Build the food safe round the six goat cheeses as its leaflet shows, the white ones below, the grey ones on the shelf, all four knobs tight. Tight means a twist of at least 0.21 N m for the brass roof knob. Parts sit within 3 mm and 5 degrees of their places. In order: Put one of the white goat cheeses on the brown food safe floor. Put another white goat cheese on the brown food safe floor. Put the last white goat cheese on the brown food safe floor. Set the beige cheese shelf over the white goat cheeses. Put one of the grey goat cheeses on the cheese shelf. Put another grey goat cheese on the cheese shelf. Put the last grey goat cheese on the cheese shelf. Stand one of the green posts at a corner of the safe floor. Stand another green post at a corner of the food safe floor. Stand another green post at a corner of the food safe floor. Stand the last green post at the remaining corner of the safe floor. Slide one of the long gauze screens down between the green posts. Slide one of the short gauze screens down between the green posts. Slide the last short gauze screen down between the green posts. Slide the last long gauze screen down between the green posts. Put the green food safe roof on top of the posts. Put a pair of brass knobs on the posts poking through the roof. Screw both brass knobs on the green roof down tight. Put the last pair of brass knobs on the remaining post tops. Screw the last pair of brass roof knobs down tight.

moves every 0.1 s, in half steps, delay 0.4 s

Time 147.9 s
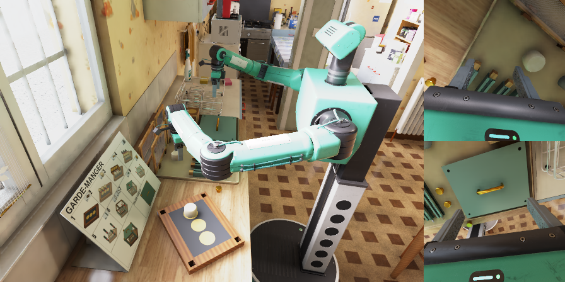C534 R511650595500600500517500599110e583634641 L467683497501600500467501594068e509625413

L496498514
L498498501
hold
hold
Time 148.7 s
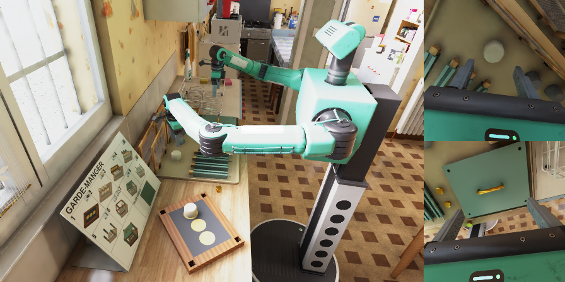C534 R511650595500600499517501599110e583634641 L461682519500600499458501591068e508624437

L503524497502500499500
L505538496
L505550496
L503554497
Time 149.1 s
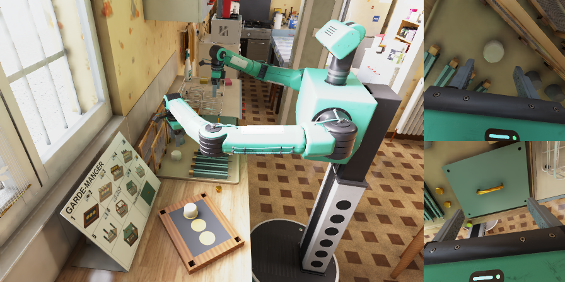C534 R511650595500600499517501599110e583634641 L462683519500600499458500591068e508625437

L503550497501502502500
L503546497
L505540496
L503532497
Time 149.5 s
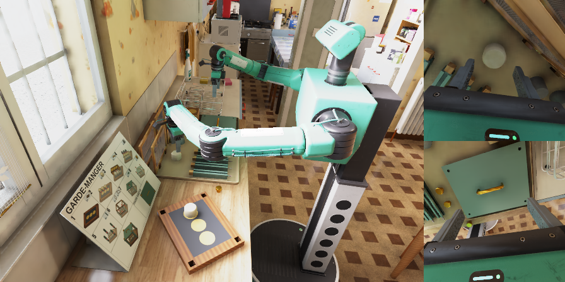C534 R511650595500600499517501599110e583634641 L462693519500600500458500591068e508630437

L502524496
L500516497
hold
L503502497
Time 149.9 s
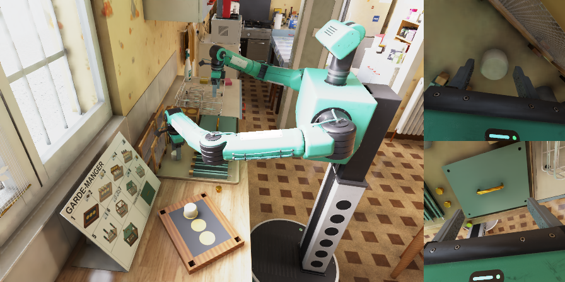C534 R511650595500600499517501599110e583634641 L462701519500600500459500591068e509634438

hold
hold
hold
hold
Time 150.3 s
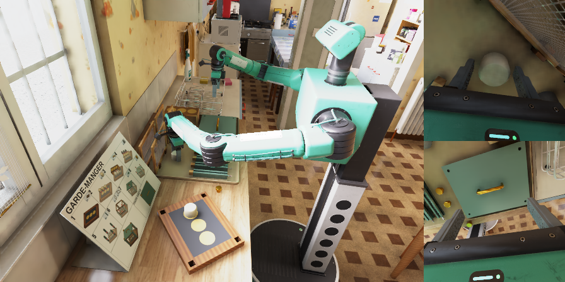C534 R511650595500600499517501599110e583634641 L462705519500600500459500591068e509636438

hold
L502496496
L501496494
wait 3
L502498499500500500495
hold
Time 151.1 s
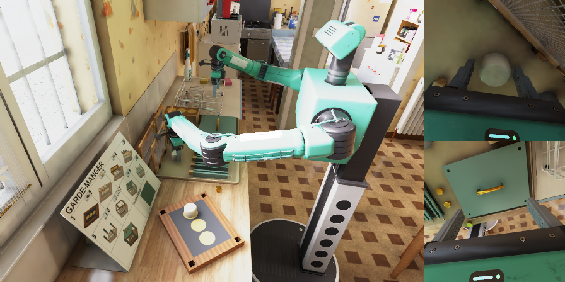C534 R511650595500600499517501599110e583634641 L462705518500600500459500591068e509636438

L503498497500500500495
L503498497
L503498497500500500495
hold
L502498499500500500495
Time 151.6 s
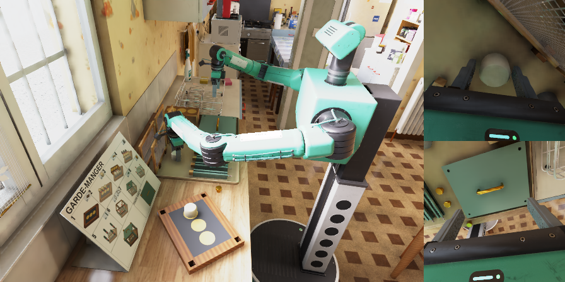C534 R511650595500600499517501599110e583634641 L462705518500600500458500591059e509636438

hold
L500498497500500500495
hold
L503494497
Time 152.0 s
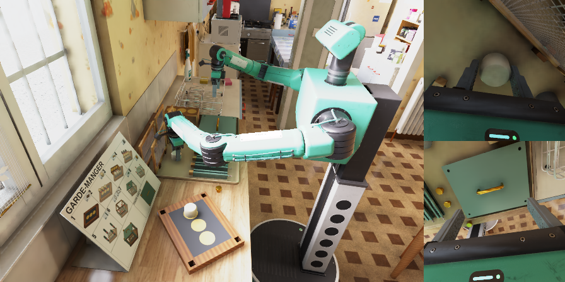C534 R511650595500600499517501599110e583634641 L462705518500600500458500591049e509636438

L503486497
L502468499
L500450500
L501432502500498500500
L503422500
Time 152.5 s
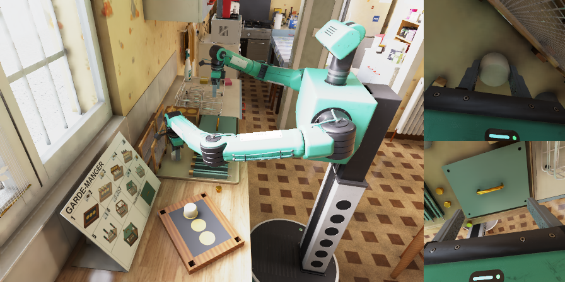C534 R511650595500600499517501599110e583634641 L462705518500600500458500591049e509635438

L502428499
L502446496
L503466497
hold
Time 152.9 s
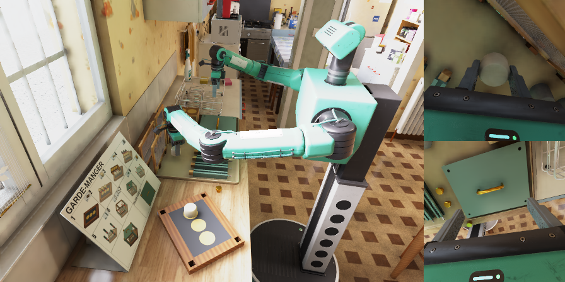C534 R511650595500600499517501599110e583634641 L462693519500600500458500591049e508629437

hold
hold
L502486499
L503474497
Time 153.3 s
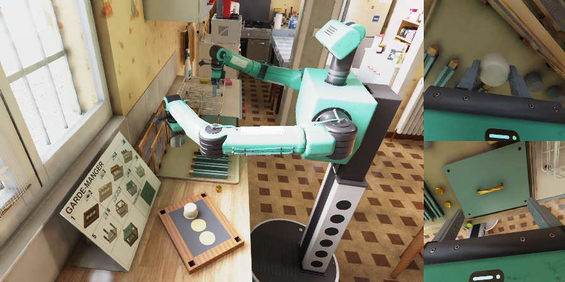C534 R511650595500600499517501599110e583634641 L462684519500600500458500591049e508625436

L502464496
L502462496
L500462497
L502470499
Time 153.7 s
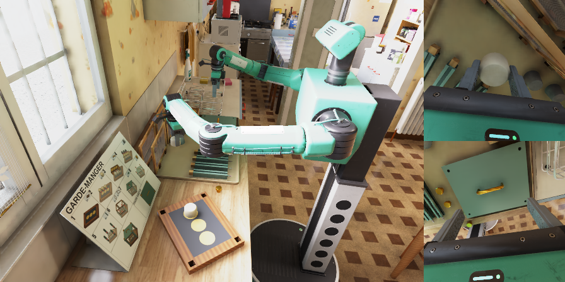C534 R511650595500600499517501599110e583634641 L462682519500600500458500591049e508624437

L503482497
hold
hold
hold
